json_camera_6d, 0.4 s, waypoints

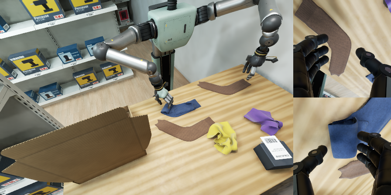R 133 45 940, 35 72 60, 79 12 -60, 55, tips 0 -37 145, 23 35 147, 0 35 146, -23 36 147. L 673 -154 864, 12 66 74, -41 72 -56, 50, tips 0 35 145, 23 -33 147, 0 -33 146, -23 -33 147. Base. Camera 805, -12 -66 -74
{"right": {"position": [0.133, 0.045, 0.940], "rotation": [0.496, -0.689, 0.528, 0.795, 0.115, -0.596], "gripper": 0.055, "thumb": [0.000, -0.037, 0.145], "index": [0.023, 0.035, 0.147], "middle": [0.000, 0.035, 0.146], "ring": [-0.023, 0.036, 0.147]}, "left": {"position": [0.673, -0.154, 0.864], "rotation": [0.903, 0.239, -0.358, -0.413, 0.715, -0.564], "gripper": 0.050, "thumb": [0.000, 0.035, 0.145], "index": [0.023, -0.033, 0.147], "middle": [0.000, -0.033, 0.146], "ring": [-0.023, -0.033, 0.147]}, "base": [0.000, 0.000, 0.000]}

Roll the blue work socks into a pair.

{"right": {"position": [0.133, 0.061, 0.959], "rotation": [0.518, -0.683, 0.515, 0.730, 0.039, -0.683], "gripper": 0.055, "thumb": [0.000, -0.037, 0.145], "index": [0.023, 0.035, 0.147], "middle": [0.000, 0.035, 0.147], "ring": [-0.023, 0.036, 0.147]}, "left": {"position": [0.673, -0.154, 0.864], "rotation": [0.903, 0.240, -0.357, -0.413, 0.715, -0.564], "gripper": 0.050, "thumb": [0.000, 0.035, 0.145], "index": [0.023, -0.033, 0.147], "middle": [0.000, -0.033, 0.146], "ring": [-0.023, -0.033, 0.147]}, "base": [0.000, 0.000, 0.000]}
